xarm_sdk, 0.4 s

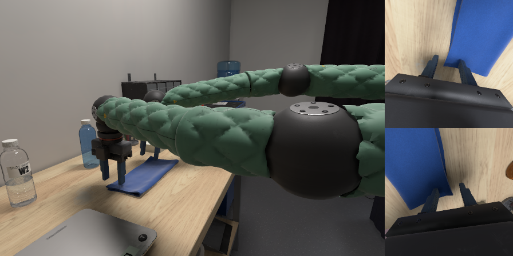R 1114 -26 35, 20 1 -98, 98 2 20, 50. L 1110 170 32, 6 0 -100, -100 -2 -6, 50. Camera 659 604 336, 38 -89 -25, -92 -39 -1
right.set_servo_cartesian([1114.4, -25.6, 35.2, 168.7, -0.3, 91.4])
right.set_gripper_position(383)
left.set_servo_cartesian([1110.4, 170.2, 31.7, -176.4, 0.0, -88.6])
left.set_gripper_position(385)

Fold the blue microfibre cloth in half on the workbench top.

right.set_servo_cartesian([1098.8, -27.2, 90.6, 170.9, -0.3, 91.4])
left.set_servo_cartesian([1092.5, 170.3, 90.9, -177.7, 0.3, -88.6])
